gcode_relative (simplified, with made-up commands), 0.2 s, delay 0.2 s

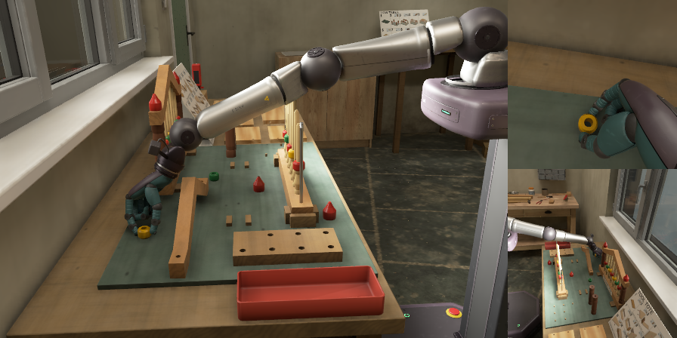R 817 71 30, -4 43 -90, 95 -26 -17, 14, tips 15 27 124, 16 69 125, 6 44 74, -10 40 66, -21 39 60. Base. Camera 583 987 510, -2 -94 -35, -100 3 -3

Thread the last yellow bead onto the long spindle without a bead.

G91 G1 X0.0 Y0.0 Z0.0 A0.0 B0.0 C0.0 S0.0
M100 (thumb) 1.0 9.4 -1.9
M100 (index) 1.0 -10.2 -1.9
M100 (middle) 0.0 0.0 -3.1
M100 (ring) 0.0 0.1 -3.0
M100 (little) -0.3 0.0 -2.0
